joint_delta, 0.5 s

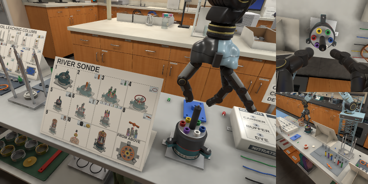R joints 43 38 -19 101 17 43 28, 425 -571 230, 0 -1 -100, -16 -99 1, 36, tips 0 -31 175, 30 124 158, 0 29 178, -30 124 157. Torso joints 605. Base. Camera 3 -413 480, 86 6 -51, 11 -99 6

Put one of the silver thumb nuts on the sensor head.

R497502499488498513505501t500499500i500501499m500500500r500500500 B500500500
